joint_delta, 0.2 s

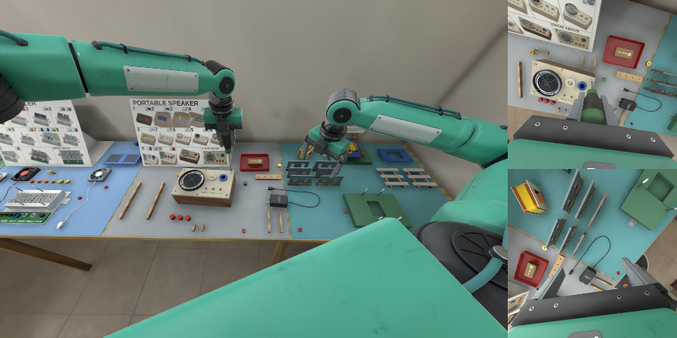R joints 76 79 -73 129 90 -94 -60, 425 -373 185, 0 0 -100, -94 -34 0, 110. L joints 114 0 -114 81 117 -72 53, 585 -99 232, 3 0 -100, -32 -95 -1, 29. Torso joints 625. Base. Head -20 49. Camera 129 -30 611, 62 -23 -75, -34 -94 0

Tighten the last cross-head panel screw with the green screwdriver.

R500500500500501500500500 L529485461499538521770471 B500500500 E500500
